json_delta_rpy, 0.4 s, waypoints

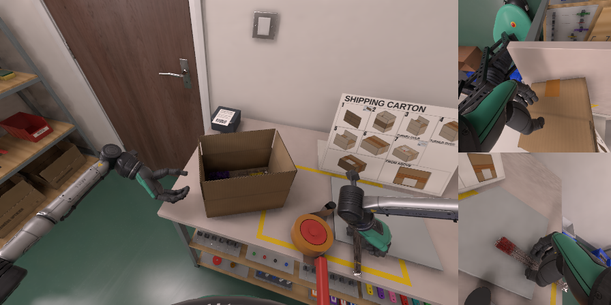R 304 -393 844, 8 -5 -100, -34 -94 2, 33, tips 16 23 124, 21 70 125, 4 72 125, -13 70 121, -28 71 109. L 442 143 928, 16 -99 -3, 54 6 84, 36, tips 15 -21 124, 21 -72 125, 4 -72 125, -12 -73 122, -28 -74 109. Base. Head 0 45. Camera 91 0 1431, 69 0 -72, 0 -100 0

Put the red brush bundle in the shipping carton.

{"right": {"position": {"x": -2.4, "y": 1.0, "z": 0.1}, "thumb": {"thumb_x": -0.3, "thumb_y": 0.0, "thumb_z": 0.0}, "index": {"index_x": 0.0, "index_y": 0.6, "index_z": 0.0}, "middle": {"middle_x": 0.0, "middle_y": -0.2, "middle_z": 0.8}, "ring": {"ring_x": 1.0, "ring_y": 1.1, "ring_z": 0.6}, "little": {"little_x": -0.1, "little_y": 1.9, "little_z": 0.0}}, "left": {"position": {"x": 0.1, "y": 0.2, "z": 0.1}, "grip": 0.37, "thumb": {"thumb_x": 0.0, "thumb_y": 0.3, "thumb_z": 0.0}, "index": {"index_x": 0.0, "index_y": -0.3, "index_z": -0.2}, "middle": {"middle_x": 0.0, "middle_y": -0.1, "middle_z": 0.0}, "ring": {"ring_x": 0.0, "ring_y": 0.5, "ring_z": 0.0}, "little": {"little_x": 0.0, "little_y": -0.2, "little_z": 0.0}}}
